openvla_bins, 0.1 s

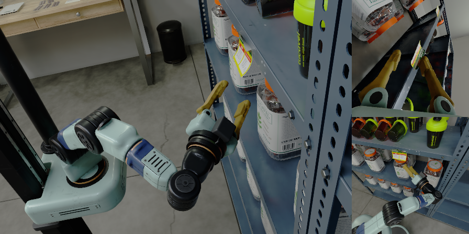R 112 -37 629, 45 -70 56, -76 -63 -18, 46. Camera 1574, -18 -76 -62

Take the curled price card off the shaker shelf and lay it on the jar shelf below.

130 125 128 135 129 122 82
